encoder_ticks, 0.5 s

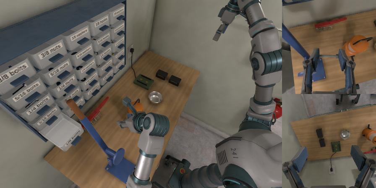R joints 156 -6 127 50 26 115 143, 423 -370 571, 0 0 -100, 0 100 0, 96. L joints 90 48 -48 111 -111 102 44, 539 240 376, 66 -7 -75, -13 -99 -2, 45. Torso joints 379. Base. Camera 334 475 954, 32 -53 -78, -79 -61 9
3826,1976,3498,2621,2348,3362,3678,96,3073,2593,1500,3313,787,3213,2547,45,379,0,0,2048

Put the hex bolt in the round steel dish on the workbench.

3827,1971,3498,2635,2348,3353,3675,96,3064,2451,1426,3336,752,3192,2623,41,383,0,0,2048
